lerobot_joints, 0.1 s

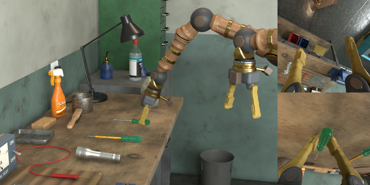R joints 127 46 -31 84 26 -13 -32, 374 -678 37, 23 -23 -94, 71 71 0, 20. L joints 116 3 77 85 116 81 -102, 426 -59 257, 0 0 -100, 0 100 0, 100. Torso joints 481. Camera 1391 859 661, -52 -81 -26, -84 54 0
{"right_j1.pos": 127.3, "right_j2.pos": 45.7, "right_j3.pos": -31.0, "right_j4.pos": 83.8, "right_j5.pos": 25.8, "right_j6.pos": -12.8, "right_j7.pos": -31.9, "right_grip.pos": 20, "left_j1.pos": 115.6, "left_j2.pos": 2.6, "left_j3.pos": 77.1, "left_j4.pos": 85.3, "left_j5.pos": 115.8, "left_j6.pos": 81.5, "left_j7.pos": -102.1, "left_grip.pos": 100, "t1.pos": 481.5}

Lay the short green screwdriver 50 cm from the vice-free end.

{"right_j1.pos": 126.1, "right_j2.pos": 47.3, "right_j3.pos": -31.9, "right_j4.pos": 78.6, "right_j5.pos": 25.4, "right_j6.pos": -16.9, "right_j7.pos": -32.1, "right_grip.pos": 12, "left_j1.pos": 115.6, "left_j2.pos": 2.6, "left_j3.pos": 77.1, "left_j4.pos": 85.3, "left_j5.pos": 115.8, "left_j6.pos": 81.5, "left_j7.pos": -102.1, "left_grip.pos": 100, "t1.pos": 481.6}
